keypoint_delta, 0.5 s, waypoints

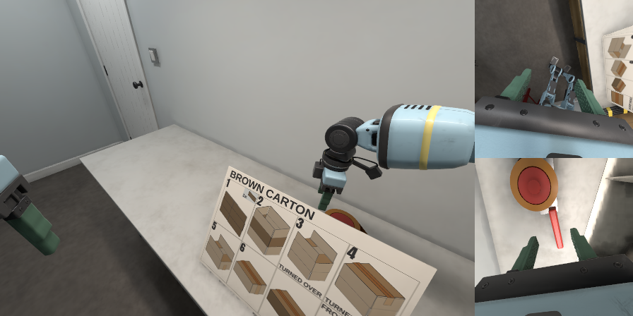R 251 402 381, 0 100 0, -34 0 -94, 58. L -284 222 118, 0 100 0, 95 0 32, 77. Base. Head 0 34. Camera 1363, 0 56 83, 100 0 0

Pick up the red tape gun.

R498551501498500496501500504 L500500500 B500500500 E500500
